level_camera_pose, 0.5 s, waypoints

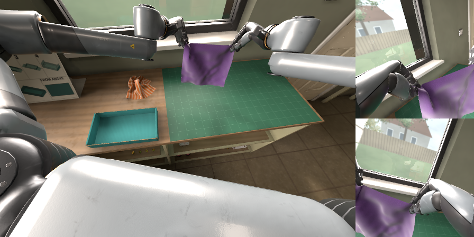R 233 281 509, -37 85 38, 16 -34 93, 0, tips 16 39 125, 24 52 125, 6 52 126, -13 48 121. L 32 283 548, 47 85 23, -16 34 -93, 0, tips 14 -39 124, 24 -49 125, 6 -50 125, -13 -47 121. Base. Head 10 60. Camera 1414, 0 87 50, 100 0 0
R558570377463585538516466593000t500500500i500500500m500500500r500500500 L508571387547585523484534407000t500500500i500500500m500500500r500500500 B500500500 E500500

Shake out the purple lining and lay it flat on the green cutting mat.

Rt503523492i499490496m500492496 Lt504483494i499509496m500505498 B498500522 E499500
